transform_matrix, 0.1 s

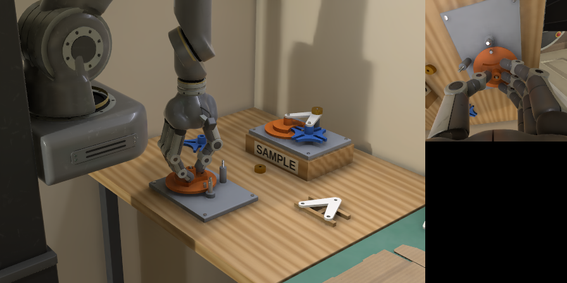R 382 110 60, 0 4 -100, -97 25 1, 18, tips 0 -21 176, 30 16 177, 0 20 179, -30 16 178. Base. Camera -360 -906 674, 57 72 -41, 78 -62 -1
matrix: -0.253 -0.967 -0.001 0.382 -0.967 0.253 0.042 0.110 -0.041 0.011 -0.999 0.060; gripper: 0.018; thumb: 0.000 -0.021 0.176; index: 0.030 0.016 0.177; middle: 0.000 0.020 0.179; ring: -0.030 0.016 0.178
base: 0.000 0.000 0.000

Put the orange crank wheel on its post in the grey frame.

matrix: -0.254 -0.967 0.001 0.381 -0.966 0.253 0.042 0.110 -0.041 0.010 -0.999 0.056; gripper: 0.002; thumb: 0.000 -0.019 0.175; middle: 0.000 0.016 0.177
